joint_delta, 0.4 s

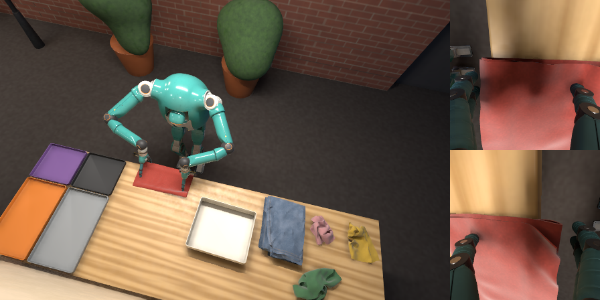R joints 66 54 -64 113 -129 80 73, 481 -165 792, 31 0 -95, -95 1 -31, 126, tips 0 -76 145, 12 74 147, -12 74 147. L joints 69 49 -58 98 -116 86 60, 505 159 807, 13 0 -99, 99 -1 13, 126, tips 0 75 146, 12 -74 147, -12 -74 147. Torso joints 455. Base. Camera 1114 493 2483, -48 -6 -87, -22 97 5

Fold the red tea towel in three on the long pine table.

R501498500494505500497500t500502501i500500500m500500500 L520481503437543519459500t500499501i500500500m500500500 B500500500
